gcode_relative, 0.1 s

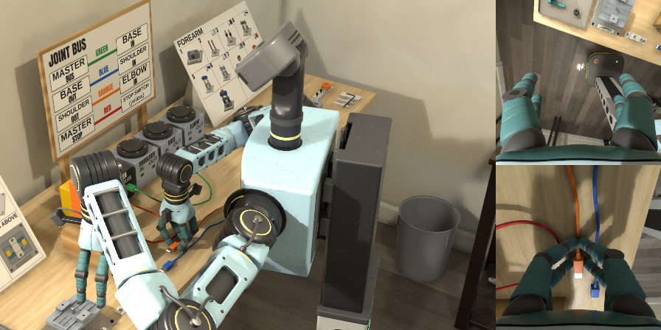R 336 -140 16, -1 -3 -100, -94 33 0, 0, tips 19 -7 133, 19 7 133, -19 16 131, -19 -16 131. L 303 330 312, 0 0 -100, 0 -100 0, 112, tips 19 66 131, 19 -66 131, -19 -66 131, -19 66 131. Base. Camera -185 1251 1221, 20 -81 -55, -97 -25 2

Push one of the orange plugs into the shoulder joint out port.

T1 M100 (thumb) 0.0 9.2 -6.3
T1 M100 (index) 0.0 -12.9 -10.8
T1 M100 (middle) 0.0 -13.7 -8.5
T1 M100 (ring) 0.0 13.2 -8.5
